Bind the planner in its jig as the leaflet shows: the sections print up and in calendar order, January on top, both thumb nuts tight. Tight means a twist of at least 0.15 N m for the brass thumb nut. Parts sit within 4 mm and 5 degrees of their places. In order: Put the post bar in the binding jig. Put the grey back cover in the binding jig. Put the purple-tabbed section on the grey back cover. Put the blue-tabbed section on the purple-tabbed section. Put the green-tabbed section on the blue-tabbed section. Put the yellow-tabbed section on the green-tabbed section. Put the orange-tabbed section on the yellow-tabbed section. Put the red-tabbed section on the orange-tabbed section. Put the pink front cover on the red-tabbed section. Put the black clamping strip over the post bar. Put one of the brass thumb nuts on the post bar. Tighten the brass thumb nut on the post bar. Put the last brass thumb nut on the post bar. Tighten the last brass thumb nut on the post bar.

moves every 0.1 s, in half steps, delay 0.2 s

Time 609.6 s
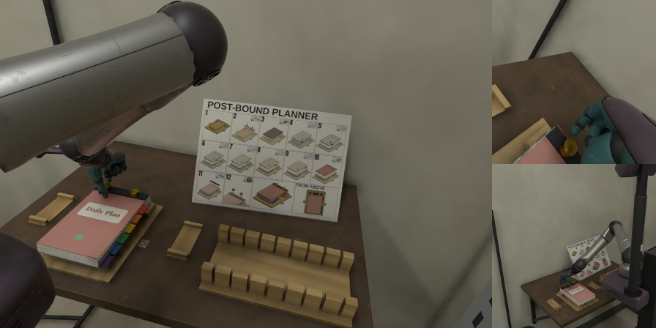C533 R417627418500600507488493599025t513518624i515572625m507543574r490541565l479539559e484521355

hold
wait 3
R501498498500486500500t500503500i500497500
R501498498500472500500t500507499i501493499m500500498r500500498l500500499
R503498499500460500500t500503500i500497500m500500501r500499500l500500501
R502498496500454500500t501507499i501493499m500500498r500500498l500500498e506476487
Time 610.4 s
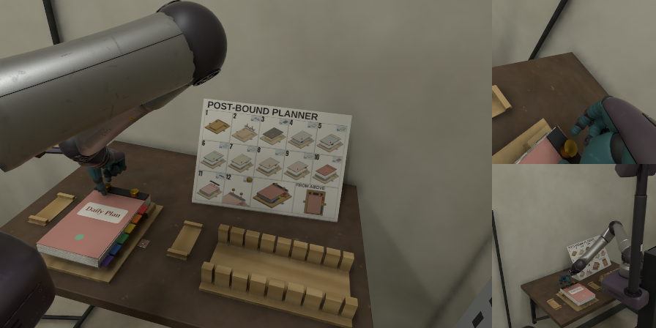C533 R417627418499600507485493599020t515522624i515571625m507543574r490540566l479539559e484520355

R502498496500452500500t500497501i500503501m500500502r500500501l501500501
R501496498500452500500t500498501i500502501
R501496498500452500500
R501496498500454500500
R502496496500466500500
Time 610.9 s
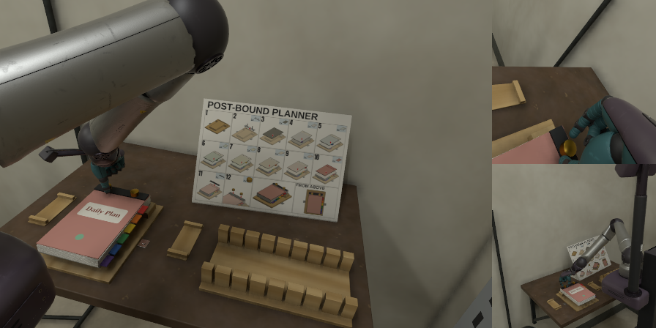C533 R417627418498600507456493590017t515525625i515569626m507543574r490540566l479539559e483515353

hold
hold
hold
hold
hold
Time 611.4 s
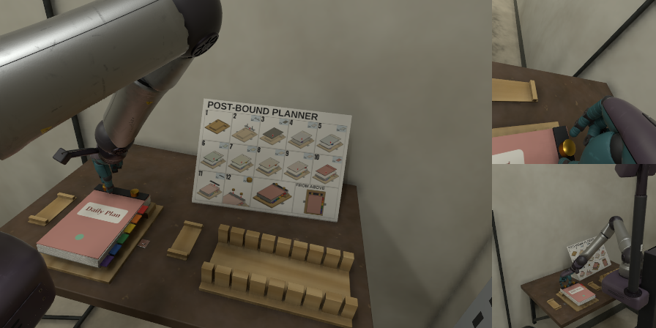C533 R418626418497600506441493580017t515524625i515570626m507543574r490540566l479539560e482512354

R500502500499500502500
R500504500t500507500i500494500
hold
R501502498t500507500i500493500
Rt500507499i500493499
Rt500502499i500493499
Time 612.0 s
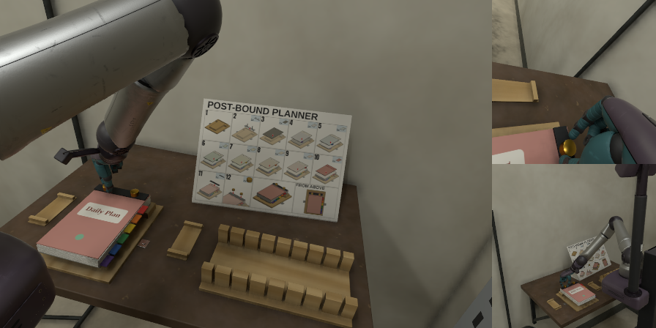C533 R418627418496600506441493580010t515528625i515564626m507543574r490540566l479539560e482512354

Rt500505499i500495499
Rt501510497i502491497m500500498r500500498l500500498
Rt501516496i502487496m500500497r500500497
Ri502487495l500500497
Rm500500497r500500497
Ri502487496m500500497r500500497l501500498
Rm500500497l501501498
Rm500500497r500500497l501501498
hold
Rm500500497r500501497l500500498
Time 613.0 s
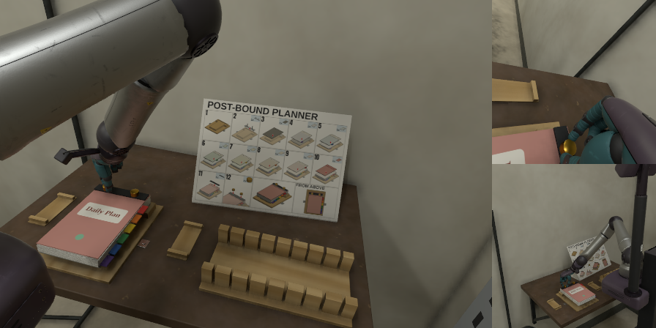C533 R418627418496600505440493580007t515530625i515562626m507543568r490540560l479540555e482512354

Rt502518494i503483494m500500497l500500498
Rt503529488i505472488
Rt504537482i507465481m500501498r499501499l500501499
Ri507464481l500501499
R500500500500502500500t504537483m500501498r499501499
R500500500500514500500r500501499l500501499
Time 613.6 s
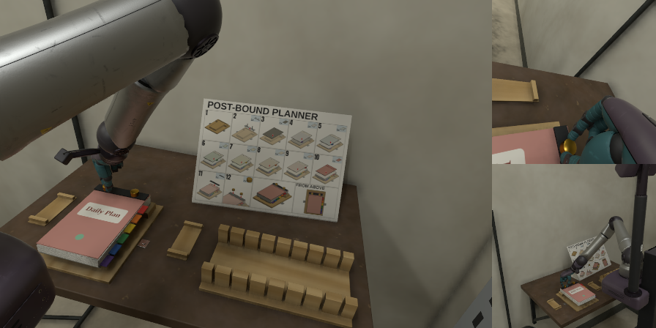C533 R418627418496600505441493580006t515532624i516562625m507544564r490541557l478541552e482512354

R500500500500528500500r500501499
R501500498500540500500
R501500498502546501500e520540494
R503500499502550501500
R503500499500548500500t508537482r500501499
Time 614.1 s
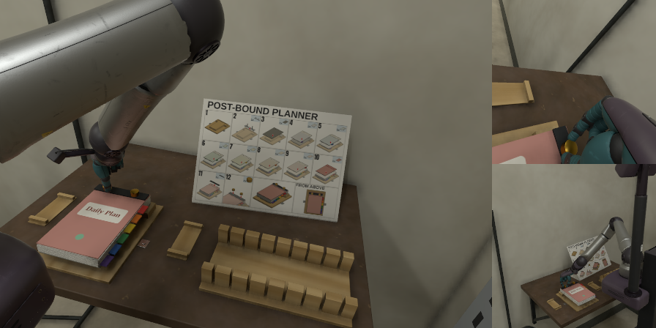C533 R417627418496600506455493589006t513532624i516561625m507545563r490542556l478542551e484515353

R504500500501536498500e508530501
R504502500501522498500
hold
hold
Rt512537482
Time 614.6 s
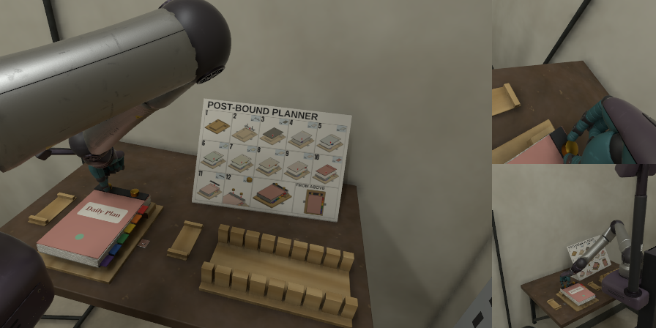C533 R417627418498600507475493597006t510532624i516561625m507545563r490543556l478542551e486520353

hold
R506502501500504500500
R507502499500514500500
R509502500500526500500t513537482i506466482
R509502500500526500500
hold
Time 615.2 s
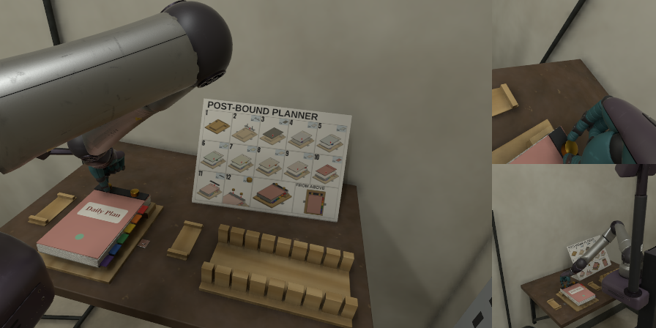C533 R417627418498600507480492598006t511532624i517561625m507545563r490543556l478542551e486521353

hold
Rt514537482
hold
hold
R507500499499510497500
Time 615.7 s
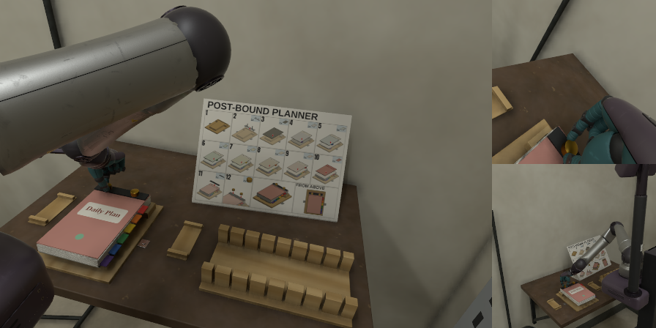C533 R417627418498600507487492599006t511532624i517561625m507545563r490543556l478542551e485523354

R505500498499518497500t515538481i506466482
R505500498501518498500
R505502498500514500500
hold
Rt494516491i506469482
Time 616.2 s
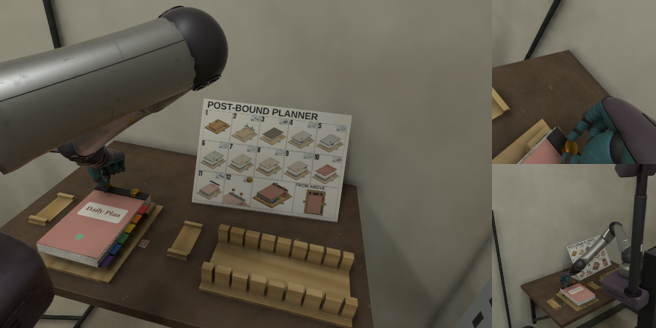C533 R417627419499600508494492599000t526551618i516556624m507545563r490543556l478542551e484523355

R508500486t492506498i506471484
R502496495500500500500
R502498496t493507497
Rt493508496i506470483
Rt493509495i506471483
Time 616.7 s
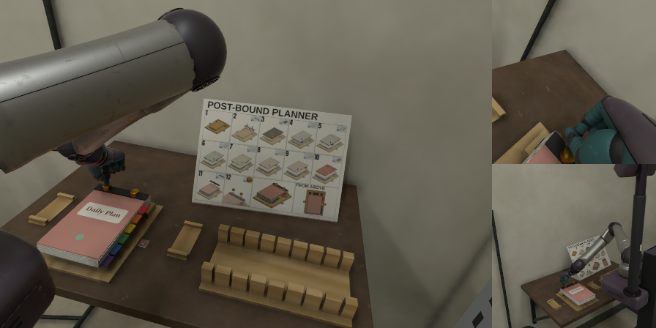C533 R417627420499600508495492600000t527559615i517552623m507545563r490543556l478542551e484523356

Ri506471483
Rt493510494
R501498498500500500500i506471483
hold
R502498496i506471483
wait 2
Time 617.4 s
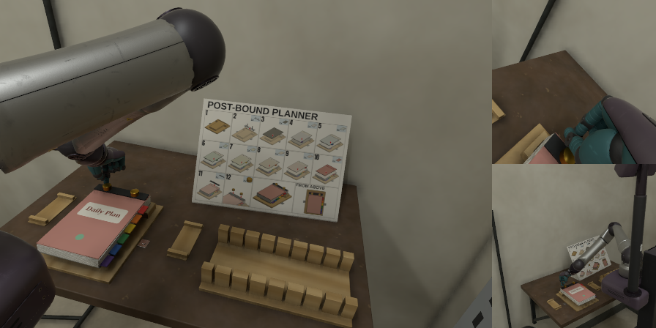C533 R417627421499600508495492600000t527558615i517551623m507545563r490543556l478542551e483523356

R501498498
hold
hold
Ri506472483
R501498498t493511493
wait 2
Rt493512493
hold
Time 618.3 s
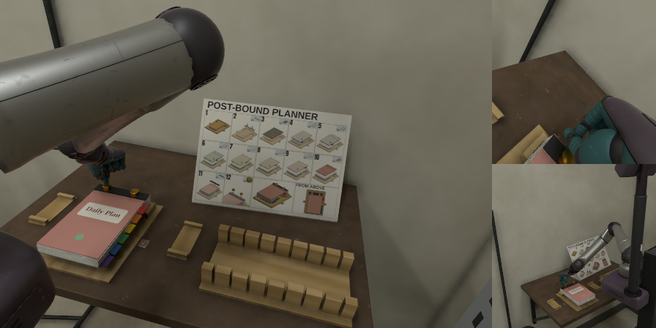C533 R417627421499600508495492600000t527557616i517549623m507545563r490543556l478542551e483523356

Rt493509495i505476486r500500501
Rt493493503i502492496m499500503r500498503l501498502
Rt489473508i498514502m499499505r500499505l501498506
Rt489467509i498523503m499499509r500498506l501498507
Rt489467508l500499505
Rt490475504m500500505r500500502l500499504
Rt489474504r500500502l500500502
Rt487471504m500500502r500500502l500500501
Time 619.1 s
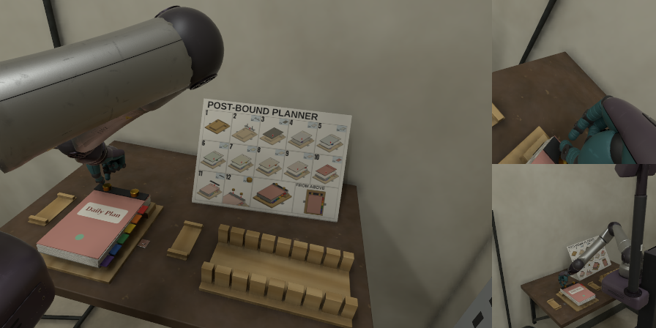C533 R416626422499600508495492600001t523540621i516570626m506543572r490541562l479539558e483523357

Rt486472503r500500502
Rt486475501r500500502
Rt497497500
Rt504509500r500499501
Rt506513500
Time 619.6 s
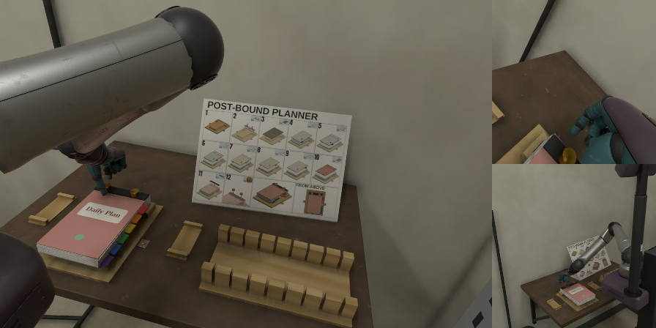C533 R417627421499600508495492600035t509508624i515572626m506543574r490541565l478539559e483523356

Rt505510500
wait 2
Rt501503500
Rt501504500
hold
R500500496500494500500t501505499
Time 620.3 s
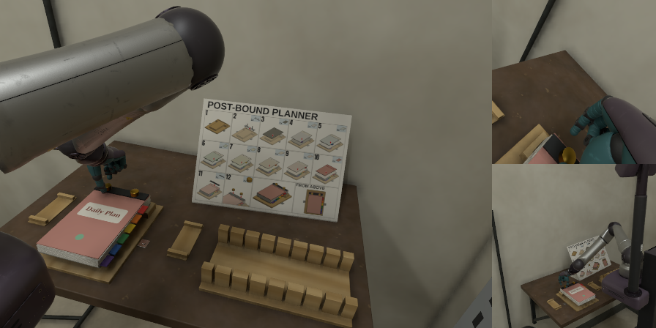C533 R417627421499600508495492600023t515519625i515572626m506543574r490540566l478539559e483523356

R503500488500482500500t501505499
R507500485500470500500t501506499
R507500485500460500500i500499500
R506498487500458500500t500503500
R504498491500456500500t500501500
R503498493500456500500t499499500i499499500
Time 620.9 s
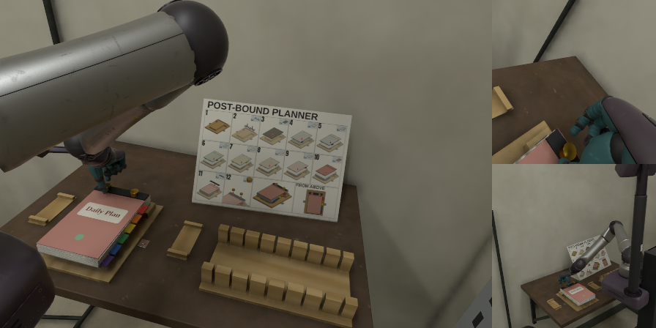C533 R417627419498600507477492597018t516525624i515572626m506543574r490540566l478539559e485520354

R503498493498456499500
R503498493498456499500i500498500
R501498492498456499500
R503498493500462500500
hold
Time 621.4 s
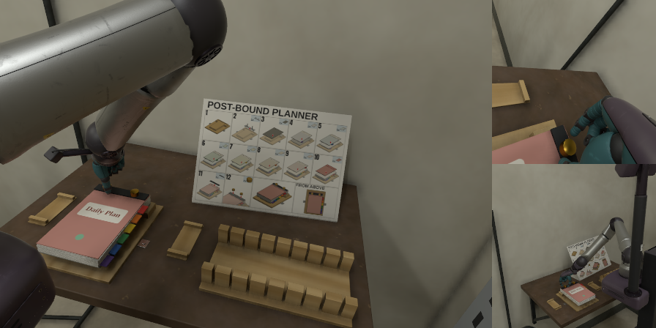C533 R418627418496600506447493585018t515524624i515570626m506543574r490540566l478539559e483513353

hold
hold
R499498497500498500500
hold
hold
R499502502
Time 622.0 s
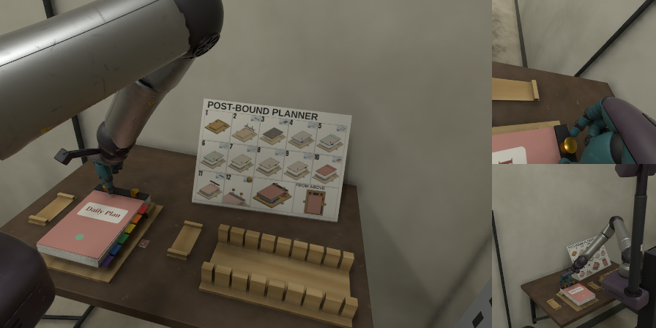C533 R418627417496600505440493580018t515524624i515570626m506543574r490540566l478539559e482512353

R498504504t500504500i500494499
hold
R497502501t500504500i500494500
Rt500499500i500496500
Rt500501500i500501500
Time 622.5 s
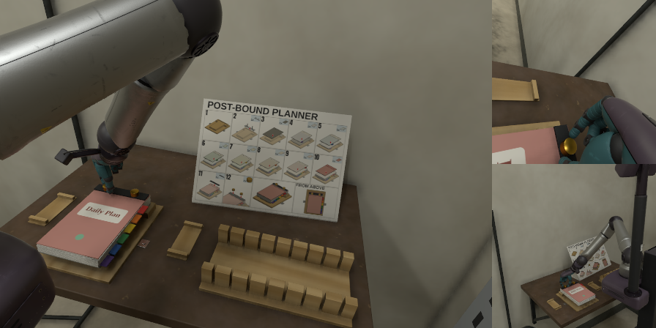C533 R418627418496600505440493580014t515525624i516565625m506543574r490540566l478539559e482512354

R500498500t500505499i500497499m500500499r500500499
Rt500510498i501493498m500500497r500500497l501500497
Rt500514497i501489497
Rm500500497r500500497
Rt499511497m500500497r500500497l501500498
Rt498512497i501489497m500500497l501500498
